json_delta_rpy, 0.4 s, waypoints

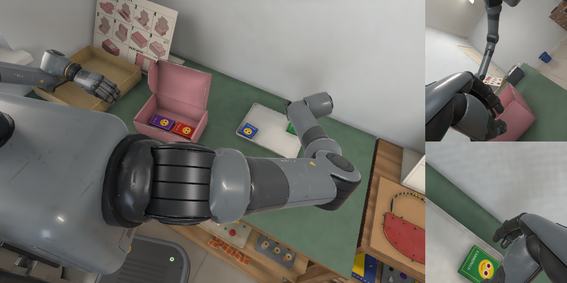R 627 -538 59, 1 0 -100, 96 -30 1, 64, tips 17 6 123, 27 87 125, 6 87 124, -16 87 121. L 503 171 111, 3 -61 -80, 28 77 -57, 10, tips 17 -34 124, 25 -60 124, 6 -60 124, -14 -60 121. Base. Camera -66 -271 773, 58 6 -81, 19 -98 7

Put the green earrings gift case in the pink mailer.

{"right": {"position": {"x": 1.8, "y": 3.5, "z": -45.6}, "rotation": {"roll": -0.1, "pitch": 0.0, "yaw": 0.0}, "thumb": {"thumb_x": -0.1, "thumb_y": -0.3, "thumb_z": 0.0}, "index": {"index_x": 0.1, "index_y": 0.4, "index_z": 0.0}, "middle": {"middle_x": 0.0, "middle_y": 0.2, "middle_z": 0.0}, "ring": {"ring_x": -0.1, "ring_y": 0.3, "ring_z": 0.0}}, "left": {"position": {"x": 0.2, "y": -0.1, "z": -0.1}, "grip": 0.11, "thumb": {"thumb_x": 0.3, "thumb_y": 0.1, "thumb_z": 0.1}, "index": {"index_x": -0.2, "index_y": -0.2, "index_z": 0.0}, "middle": {"middle_x": 0.0, "middle_y": 0.7, "middle_z": -0.7}, "ring": {"ring_x": -0.2, "ring_y": 0.4, "ring_z": 0.0}}, "base": {"forward": 0.1, "left": 0.0, "turn_left": 0.0}}
